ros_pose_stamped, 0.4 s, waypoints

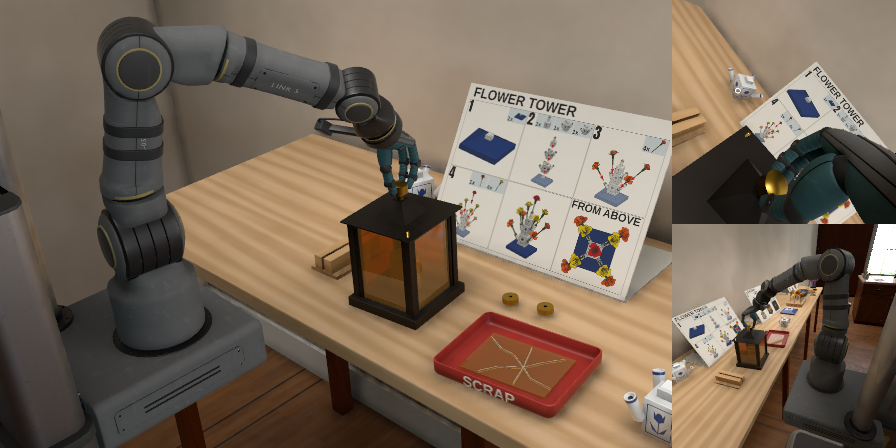R 463 -114 217, 1 0 -100, 98 18 1, 21, tips 13 21 105, 20 55 105, 5 54 105. Base. Camera -400 -1030 793, 55 70 -45, 75 -66 -10
pose: {position: {x: 0.4628, y: -0.1138, z: 0.2171}, orientation: {x: 0.639, y: 0.769, z: 0.003, w: 0.002}}
gripper: {position: 0.0206}
thumb: {thumb_x: 0.0132, thumb_y: 0.0214, thumb_z: 0.1045}
index: {index_x: 0.0202, index_y: 0.0552, index_z: 0.1052}
middle: {middle_x: 0.0050, middle_y: 0.0541, middle_z: 0.1055}
base: {forward: 0.0000, left: 0.0000, turn_left: 0.000}

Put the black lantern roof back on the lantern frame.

pose: {position: {x: 0.4634, y: -0.1141, z: 0.2148}, orientation: {x: 0.642, y: 0.767, z: 0.003, w: 0.002}}
gripper: {position: 0.0061}
thumb: {thumb_x: 0.0132, thumb_y: 0.0324, thumb_z: 0.1015}
index: {index_x: 0.0197, index_y: 0.0497, index_z: 0.1037}
middle: {middle_x: 0.0050, middle_y: 0.0486, middle_z: 0.1035}
base: {forward: 0.0003, left: 0.0002, turn_left: 0.001}
